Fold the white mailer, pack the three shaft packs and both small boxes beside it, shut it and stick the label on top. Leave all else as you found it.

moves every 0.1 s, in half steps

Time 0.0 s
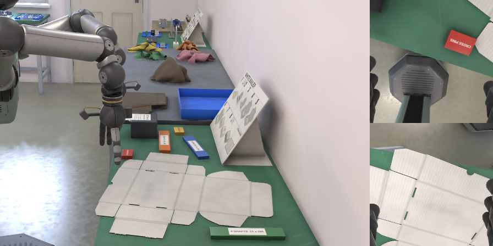C521 R452648582499600500470499595126t500425645i523574647m500574647r477574647e389557545 L441655676500600500530500405126t500576645i523426647m500426647r477426647e400575736

R498498501 L498498501
R497494502 L497496502
R497488502e504490503 L497488502e501490497
R498476501e504478503 L497478502e501480497
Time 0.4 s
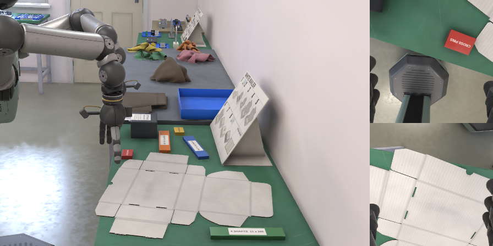C521 R452646582499600501470499595126t500425645i523574647m500574647r477574647e389556545 L441653676500600500530500405126t500576645i523426647m500426647r477426647e400574736

R498466501e505468502 L498468501e503470496
R497458502e503460501 L498460501e503462496
R497450502e502454503 L498450501e500456496
R497446499e500454504 L497446502e498454497
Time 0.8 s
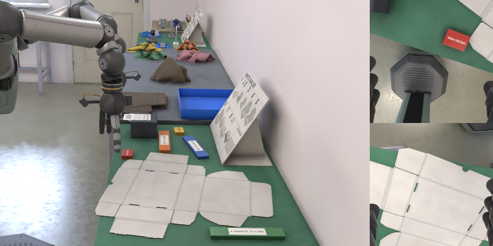C521 R452637582499600501470499595126t500425645i523574647m500574647r477574647e389547546 L441644676500600500530500405126t500576645i523426647m500426647r477426647e399565736

R497452499e502458503 L496452500e500458496
R497458502e504460503 L497456499e501462497
R497460502e505460502 L498460501e503462496
R498456501e504458503 L497458502e501460497
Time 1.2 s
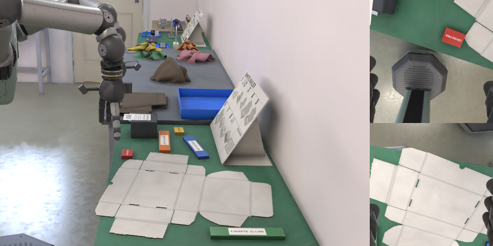C521 R452627582499600501470499595126t500425645i523574647m500574647r477574647e388538546 L441635676500600500530500405126t500576645i523426647m500426647r477426647e399556736

R498456501e504460503 L497458502e501460497
R497460502e505462502 L497460502e501462497
R497458502e505460502 L498458501e503460496
R498456501e504458503 L498456501e503460496
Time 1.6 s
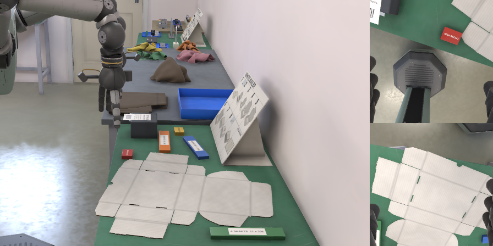C521 R452618582499600501470499595126t500425645i523574647m500574647r477574647e388529546 L441626676500600500530500405126t500576645i523426647m500426647r477426647e399547736

R498458501e504460503 L496460500e501462497
R497458502e504460503 L496458500e501462497
R497460502e505462502 L497460502e501462497
R497460502e505462502 L498462501e503462496
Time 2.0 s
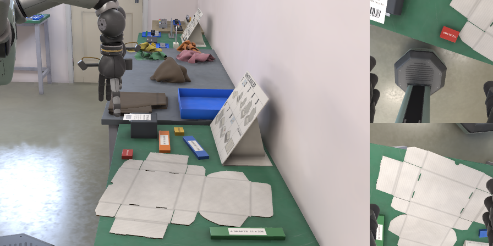C521 R452610582499600501470499595126t500425645i523574647m500574647r477574647e388521546 L441617676500600500530500405126t500576645i523426647m500426647r477426647e399538736

R496456500e504458503 L498458501e503460496
R497456499e504456503 L497456502e501458497
R497456502e504458503 L497456502e501460497
R497456502e504458503 L497456502e501460497
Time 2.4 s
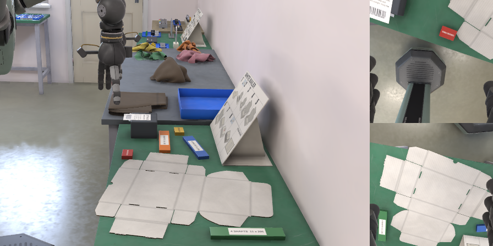C521 R452601582499600501470499595126t500425645i523574647m500574647r477574647e388512546 L441608676500600500530500405126t500576645i523426647m500426647r477426647e399529736

R497458502e504458503 L497458502e503460496
R498462501e507462501 L497464502e503464496
R498472501e509468500 L498474501e503472498
R497484502e507482501 L498486501e503484496
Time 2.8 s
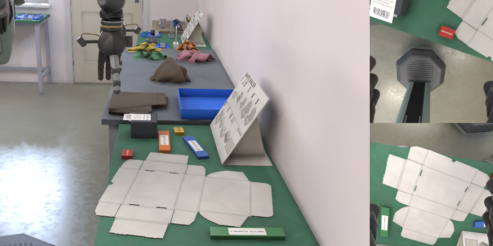C521 R452594582499600501470499595126t500425645i523574647m500574647r477574647e389503545 L441601676500600500530500405126t500576645i523426647m500426647r477426647e400521736

Re504494503 L497494502
hold
hold
hold
hold
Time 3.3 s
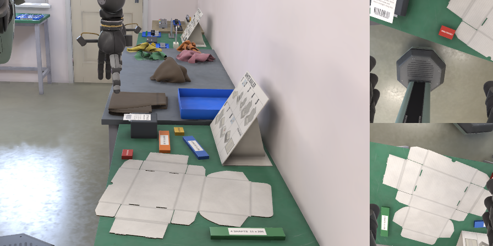C521 R452594582499600501470499595126t500425645i523574647m500574647r477574647e389503545 L441601676500600500530500405126t500576645i523426647m500426647r477426647e400521736

B501498498
B503491488
B505480473
B508468458
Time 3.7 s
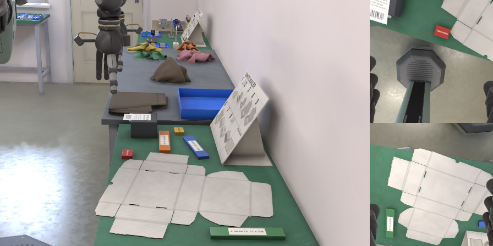C521 R450593575499600500474500596126t500425645i523574647m500574647r477574647e387503539 L444601670500600499527499404126t500576645i523426647m500426647r477426647e405521729

R501504486 B510458446
B512450436
B512447430
B512447431
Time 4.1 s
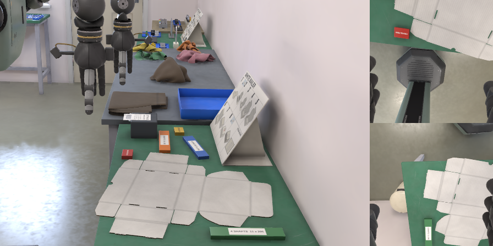C521 R443594532499600501492499600126t500425645i523574647m500574647r477574647e373503511 L454601626499600500508500400126t500576645i523426647m500426647r477426647e427521694

B511450435
B510456441
B508465452
B507474465
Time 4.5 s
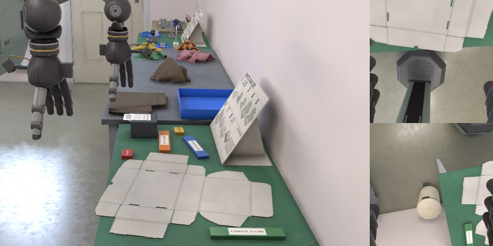C521 R428594494500600501510499600126t500425645i523574647m500574647r477574647e355503486 L455601585500600500490500400126t500576645i523426647m500426647r477426647e441520658

B504486481
hold
hold
hold
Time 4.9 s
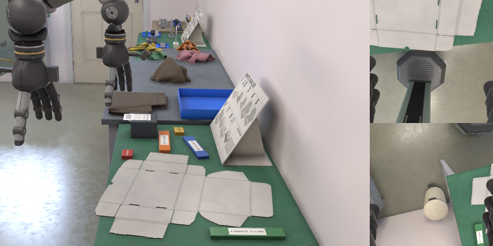C521 R424593489499600501513499599126t500425645i523574647m500574647r477574647e352502482 L455601579500600500487500401126t500576645i523426647m500426647r477426647e443520651

hold
hold
hold
hold
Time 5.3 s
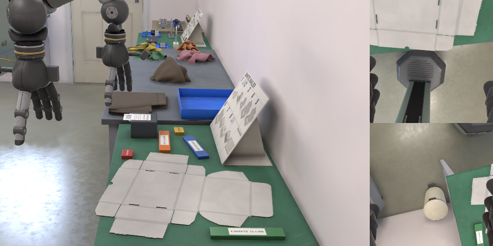C521 R424594488499600501513499599126t500425645i523574647m500574647r477574647e352503482 L455601578500600500487500401126t500576645i523426647m500426647r477426647e442521650

hold
hold
R497498504 L497498504
R496502500502500499500
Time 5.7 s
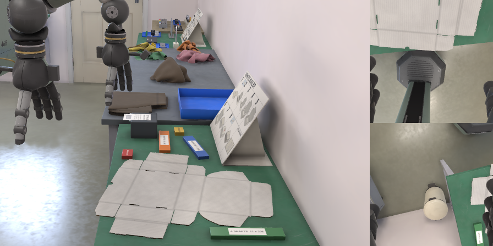C521 R424594489499600501513499599126t500425645i523574647m500574647r477574647e352503482 L455601579500600500487500401126t500576645i523426647m500426647r477426647e443521650

R490508499504500500500
R485514497507500501500
R481520499512500500500
R479528503516500500500e487526485
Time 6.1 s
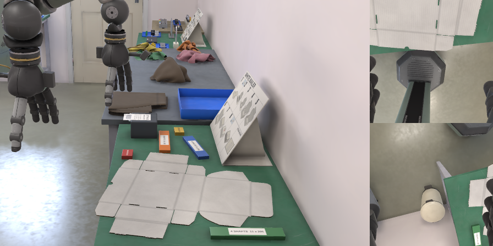C521 R422597488499600507513493599126t500425645i523574647m500574647r477574647e349507480 L455601579500600500487500401126t500576645i523426647m500426647r477426647e443521650

R477534504518500499500
R476540502520500498500
R477548504523498496500
R481554504523498496500
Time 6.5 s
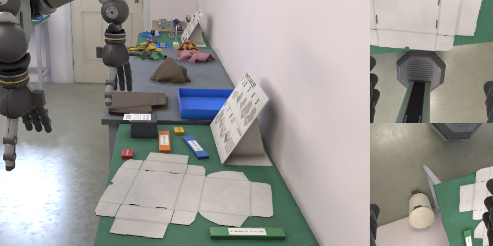C521 R417606489501597522512478597126t500425645i523574647m500574647r477574647e344516475 L455601579500600500487500401126t500576645i523426647m500426647r477426647e443521650

R490560506521496493500e485568474
R497566511522496490500e484584472
R505572518521494488500e494598473
R515576523518492487500e503602477
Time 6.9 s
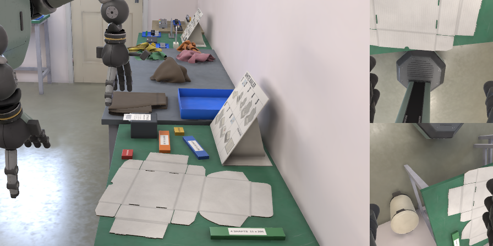C521 R417621491506592539507461592126t500425645i523574647m500574647r477574647e340533469 L455601579500600500487500401126t500576645i523426647m500426647r477426647e443521650

R525578536516490488500e518602483
R533580550515486489500e533602489
R538580564514480488500e543602494
R543578577511476487500e556594501
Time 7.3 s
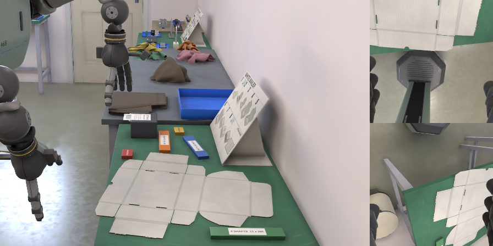C521 R425639501509586551493450586126t500425645i523574647m500574647r477574647e346555467 L455601579500600500487500401126t500576645i523426647m500426647r477426647e443521650

R552570588508470486500e572586510
R558564598505466488500e590580518
R555558602501464490500e597566526
R554550600498460488500e603548532
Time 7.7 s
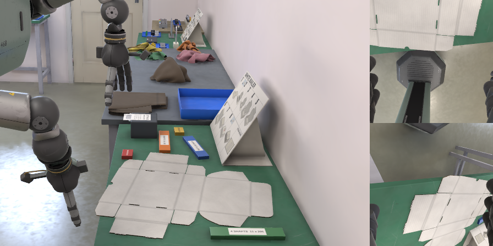C521 R437653521503583556468447579126t500425645i523574647m500574647r477574647e364572470 L455601579500600500487500401126t500576645i523426647m500426647r477426647e442521650

R550540598494458485500e603532536
R549530592489456485500e604518543
R547524584487454485500e608508549
R546518570482456485500e600492552
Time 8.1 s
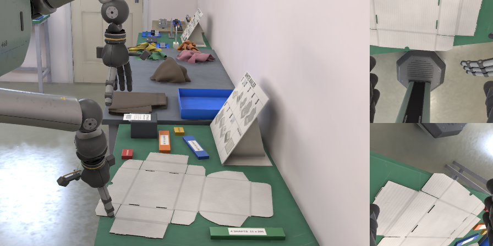C521 R448661541494586550438457565126t500425645i523574647m500574647r477574647e387576479 L455601579500600500487500401126t500576645i523426647m500426647r477426647e442520650

R547512559480456484500e598482555
R546506545478458485500e591472557
R544500533475460484500e582468557
R545494523473462485500e571462557
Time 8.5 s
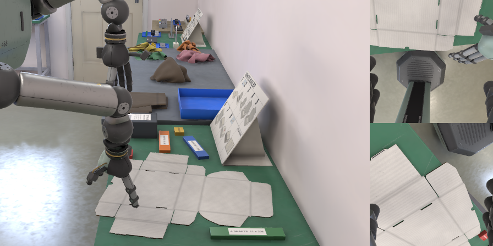C521 R459664550490594533415475546126t500425645i523574647m500574647r477574647e406571490 L455601579500600500487500401126t500576645i523426647m500426647r477426647e442521650

R542490513474468487500e563460554
R542486506476470486500e553458550
R539484501476472486500e544460546
R536482498480476488500e538464543
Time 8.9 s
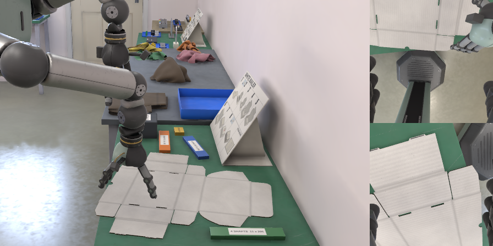C521 R468661551495599513404491528126t500425645i523574647m500574647r477574647e417562501 L455601579500600500487500401126t500576645i523426647m500426647r477426647e442520650

R530484497482482492500e528474537
R525484495484486493500e522476531
R517488497488490495500e514482524
R511488499493494495500e511490515
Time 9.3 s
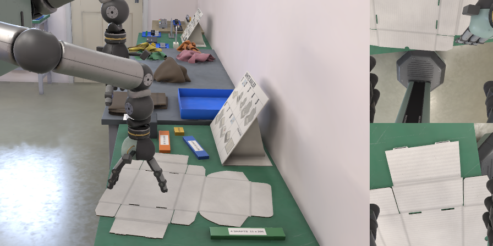C521 R474659549499600502402499517126t500425645i523574647m500574647r477574647e422556506 L455601579500600500487500401126t500576645i523426647m500426647r477426647e442520650

R503496501e508496509
Re503500505
hold
R497498502
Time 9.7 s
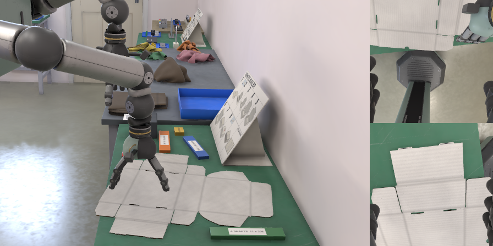C521 R475658549500600500401500516126t500425645i523574647m500574647r477574647e422555507 L455601579500600500487500401126t500576645i523426647m500426647r477426647e442520650

hold
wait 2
R495496503
hold
hold
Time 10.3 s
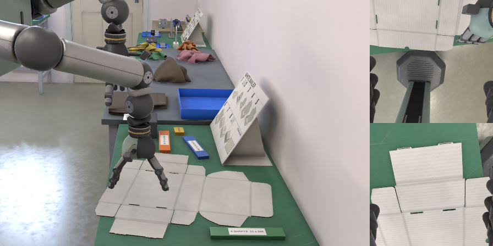C521 R475658549500600500401500516126t500425645i523574647m500574647r477574647e422555507 L455601579500600500487500401126t500576645i523426647m500426647r477426647e442520650

R501502502 L497500506
R521518500498496501500 L498508517500492500500t500496500i500504500m500504500r500504500e501496511
R537540497499494503500 L498518533500484500500t500493500i500508500m500508500r500508500e501490527
R531558499500496509500 L498532561500470500500t500490500i500510500m500510500r500510500e504488553
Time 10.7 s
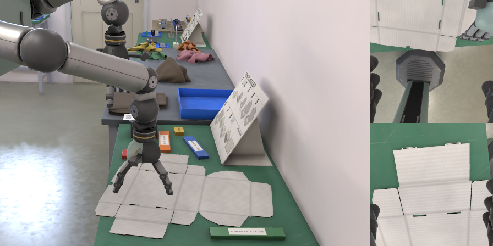C521 R479663549499600500401499514126t500425645i523574647m500574647r477574647e425558511 L455603582500600500493500400124t500572645i523430647m500430647r477430647e443519653

R514566501501498513500 L495548585500456500500t500489500i500510500m500510500r500510500e506486572
R504554503501498511500 L492558601500448500500t500490500i500510500m500510500r500510500e505488582
R500534500501500506500 L492558605498446501500t500492500i500511500m500511500r500511500e508510587
R496514497500500504500 L491560603498446501500t500494500i500511500m500511500r500511500
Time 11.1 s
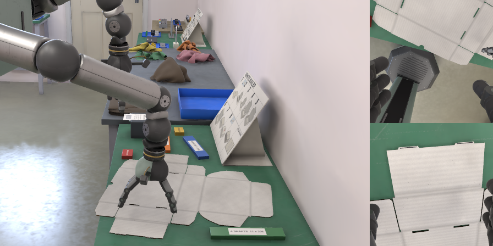C521 R481675548490600501401490513126t500425645i523574647m500574647r477574647e429566521 L455615602500600500529500404100t500561646i523443647m500443647r477443647e444518671

L491562603500446500500t500494500i500511500m500511500r500511500
R498498501 L494562604502446499500t500494500i500511500m500511500r500511500
L494560604500444500500t500493499i500511500m500511500r500511500
L492562605500444500500t500492499i500504500m500504500r500504500
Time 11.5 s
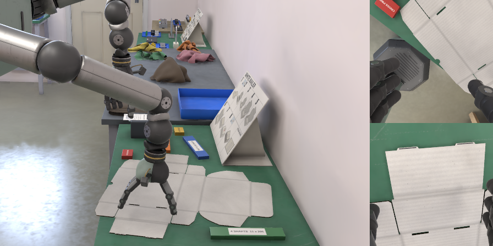C521 R481675548489599501401489513126t500425645i523574647m500574647r477574647e429566522 L454629624500600499566500425081t500555646i523455647m500455647r477455647e445528692

L493562602500446500500t500491500i500505500m500505500r500505500e482542583
L493562602502446499500t500490500
L493560602502446499500t500499500i500502500m500502500r500502500
L494562604500444500500t500491499i500507499m500507499r500507499e460558589
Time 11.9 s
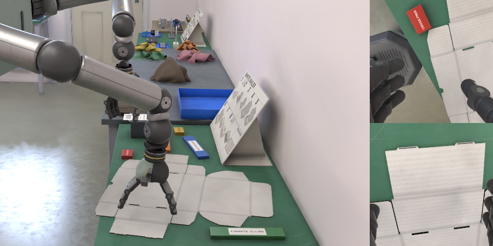C521 R481675548489599501401489513126t500425645i523574647m500574647r477574647e429566522 L453643647500600500591500458069t500546645i523460647m500460647r477460647e440538711

L495560601500446500500t500500499i500501500m500501500r500501500e455554583
L495558597500448500500t500496500e454542569
L494552588500452500500t500498500
L493538566502464499500
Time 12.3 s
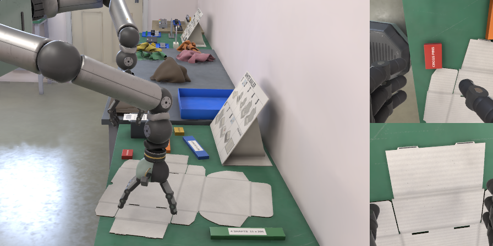C521 R481675549489599501401489513126t500425645i523574647m500574647r477574647e429566522 L453656668500600499600500496064t500543645i523461647m500461647r477461647e429547728

L496524541502478499500i500499500m500499500r500499500
L498510517
R496500497 L499502503500498500500
hold
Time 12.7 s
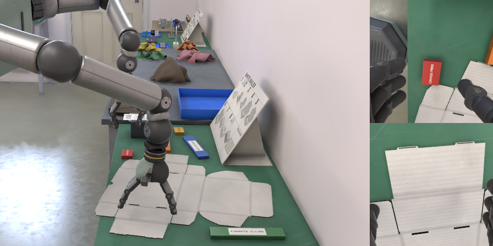C521 R481675549489599501401489513126t500425645i523574647m500574647r477574647e429566522 L452659674500600500600500506064t500542645i523461647m500461647r477461647e426550732

hold
hold
hold
L496496497
R498498497
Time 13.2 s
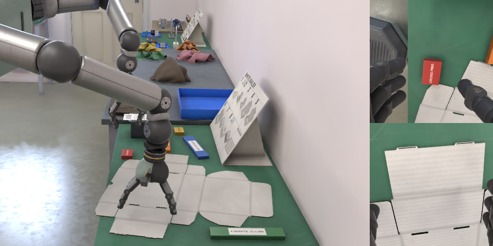C521 R481675549489599501401489513126t500425645i523574647m500574647r477574647e429566522 L452659674500600499600500506064t500542645i523461647m500461647r477461647e426550732

hold
hold
hold
L498510492
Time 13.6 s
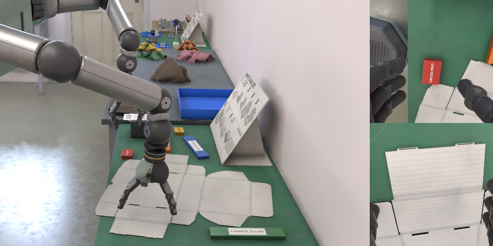C521 R481675548489599501401489513126t500425645i523574647m500574647r477574647e429566522 L452659673500600499600500506064t500542645i523461647m500461647r477461647e426550732

L500524484
R496500497 L503546473
L505564465500502500500
L502572467
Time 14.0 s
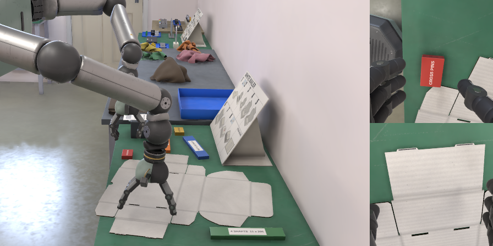C521 R481675548489599501401489513126t500425645i523574647m500574647r477574647e429566522 L453671667499600500600501505064t500542645i523461647m500461647r477461647e432555725

L501568477e528538459
L500558488
L498548497
L497532499499502498500
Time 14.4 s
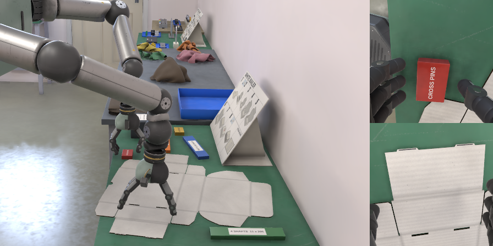C521 R481675548489599501401489513126t500425645i523574647m500574647r477574647e429566522 L454684665499600500600501505064t500542645i523461647m500461647r477461647e436563719

L497518499
L497508499
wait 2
Lt500498500i500502500m500502500r500502500
Lt500495500i500505500m500505500r500505500
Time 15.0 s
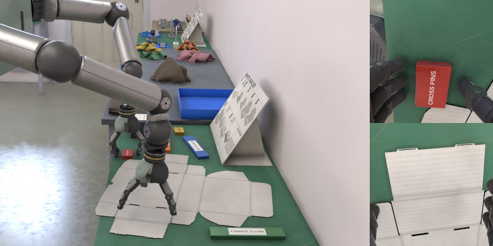C521 R481675548489599501401489513126t500425645i523574647m500574647r477574647e429566522 L453685665500600499600500504063t500542645i523461647m500461647r477461647e436564719

hold
Lt500495500i500505500m500505500r500505500
Lt500495500i500505500m500505500r500505500
Lt500495500i500505500m500505500r500505500
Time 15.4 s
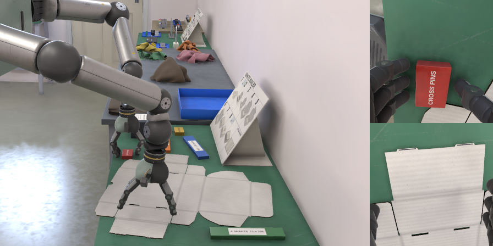C521 R481675548489599501401489513126t500425645i523574647m500574647r477574647e429566522 L453685665500600499600500504053t500537645i523466647m500466647r477466647e436564719

Lt500495500i500505500m500505500r500505500
Lt500495500i500505500m500505500r500505500
Lt500495500i500505500m500505500r500505500
Lt500495500i500506500m500506500r500506500
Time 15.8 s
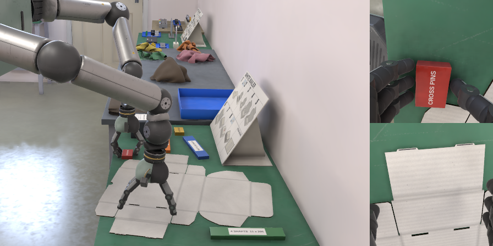C521 R481675548489599501401489513126t500425645i523574647m500574647r477574647e429566522 L453685665500600499600500504042t500532645i523472647m500472647r477472647e436564719

Lt500495500i500506500m500506500r500506500
Lt500495500i500506500m500506500r500506500
Lt500499500i500501500m500501500r500501500
Lt500489497i500505498m500505498r500505498
Lt500478493i500510497m500510497r500510497
Lt500472489i500514495m500514495r500514495
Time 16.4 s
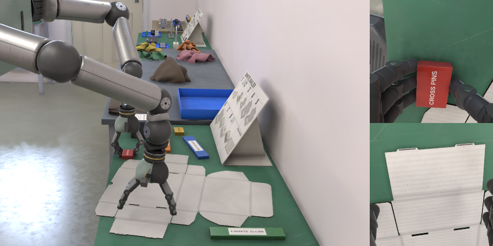C521 R481675548489599501401489513126t500425645i523574647m500574647r477574647e429566522 L453685665500600499600500504035t500529645i523476647m500476647r477476647e436564719

hold
Lt500473489i500515495m500515495r500515495
hold
Lt500474490
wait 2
L498478505
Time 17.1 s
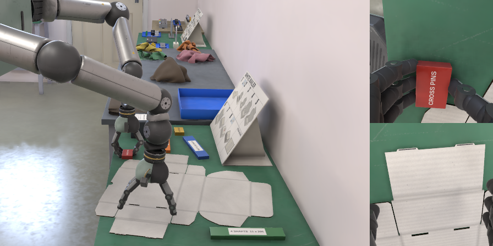C521 R481675548489599501401489513126t500425645i523574647m500574647r477574647e429566522 L453685665500600499600500504034t500528644i523476647m500476647r477476647e436564719

L497460515
L495460540e471484542
L492470567e455492555
L490482588e442492565
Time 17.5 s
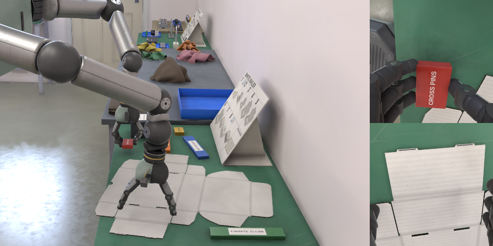C521 R481675548489599501401489513126t500425645i523574647m500574647r477574647e429566522 L453677676500600499600500504034t500528644i523476646m500476647r477476647e429561728

L491494599e441492558
L490508588e447498548
L492514571e455514534
L494524547e475520516
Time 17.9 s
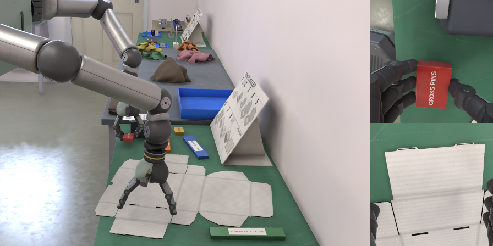C521 R481675548489599501401489513126t500425645i523574647m500574647r477574647e429566522 L451680694500600499600500504034t500528644i523476646m500476646r477476647e417561740

L496532525
L499526510502500499500
L497516504
R497498499 L498506501
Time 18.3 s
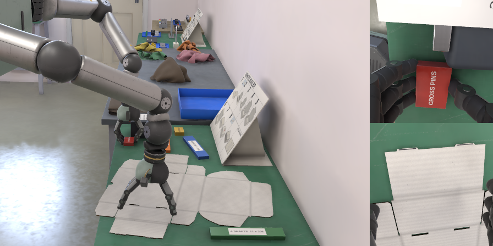C521 R481675548489599501401489513126t500425645i523574647m500574647r477574647e429566522 L451685696500600500600500504034t500528644i523476646m500476646r477476647e416563740

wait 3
Lt500480493i500511497m500511497r500511497
Lt500493498i500504499m500504499r500504499
Lt500501500i500499500m500499500r500499500
hold
Li500499500m500499500r500499500
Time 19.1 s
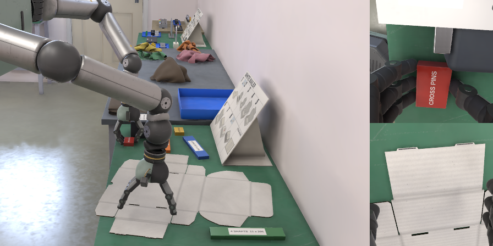C521 R481675548489599501401489513126t500425645i523574647m500574647r477574647e429566522 L451685696500600500600500504038t500530645i523475647m500475647r477475647e416563740

Lt500500499i500499500m500499500r500499500
Lt500502500i500497500m500497500r500497500
Lt500507500i500491500m500491500r500491500
Lt500511500i500489500m500489500r500489500
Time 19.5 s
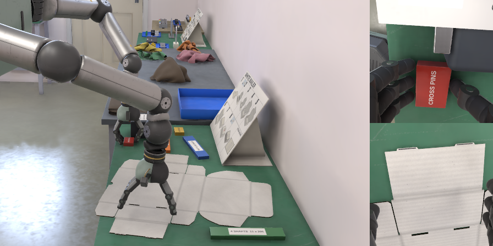C521 R481675548489599501401489513126t500425645i523574647m500574647r477574647e429566522 L451685696500600500600500504046t500533645i523470647m500470647r477470647e416563740

Li500489500m500489500r500489500
Lt500506500i500493500m500493500r500493500
hold
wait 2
L497496499
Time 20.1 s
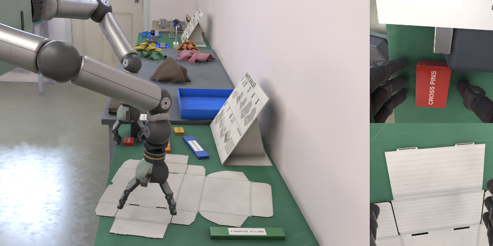C521 R481675548489599501401489513126t500425645i523574647m500574647r477574647e429566522 L451685696500600500600500504061t500540645i523461647m500461647r477461647e416563740

L497484499
L498466497
L503448489
L507436480
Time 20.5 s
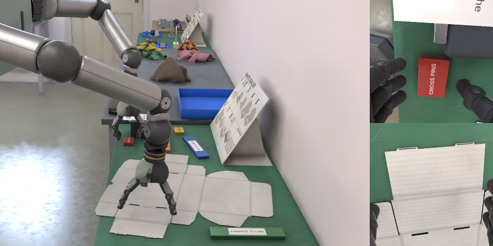C521 R481675548489599501401489513126t500425645i523574647m500574647r477574647e429566522 L452679696500600500600500504061t500540645i523461647m500461647r477461647e414561741

L507444480
L506460483
L503480489
L500492496
